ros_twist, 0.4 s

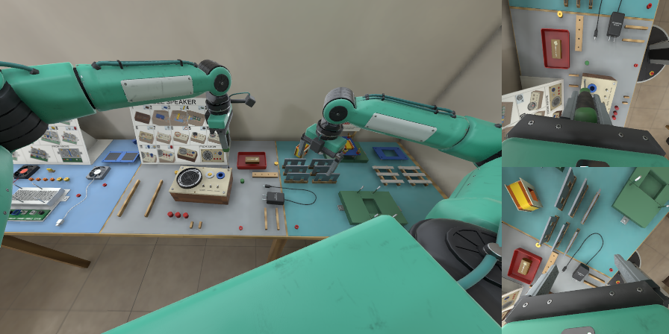R 424 -373 185, 0 0 -100, -94 -34 0, 110. L 578 -102 231, -1 -3 -100, -89 45 0, 29. Base. Head -20 49. Camera 129 -30 610, 62 -23 -75, -34 -94 0

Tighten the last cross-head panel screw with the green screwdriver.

right_twist: {linear: {x: 0.000, y: 0.000, z: 0.000}, angular: {x: 0.00, y: 0.00, z: 0.00}}
right_gripper: {position: 0.110}
left_twist: {linear: {x: 0.010, y: 0.000, z: 0.000}, angular: {x: -0.01, y: -0.01, z: 2.14}}
left_gripper: {position: 0.000}
cmd_vel: {linear: {x: 0.000, y: 0.000}, angular: {z: 0.000}}
head: {pan: 0.00, tilt: 0.00}
